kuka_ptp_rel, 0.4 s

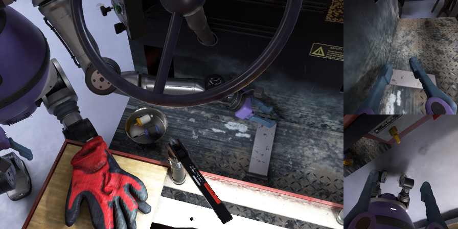R joints 77 16 -82 104 -101 97 -93, 404 -15 358, 0 0 -100, 0 -100 0, 100. L joints 42 5 73 60 151 27 -4, 533 715 171, 46 67 -58, 86 -49 13, 42. Torso joints 81. Camera 1001 179 1217, -50 22 -84, 48 87 -5

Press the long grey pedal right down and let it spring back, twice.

R: PTP_REL {A1 -0.01, A2 0.05, A3 0.24, A4 -0.04, A5 0.04, A6 0.20, A7 -0.14}
L: PTP_REL {A1 0.61, A2 -0.33, A3 1.04, A4 0.54, A5 0.26, A6 0.04, A7 -1.56}
SET_torso({t1 -40.0})
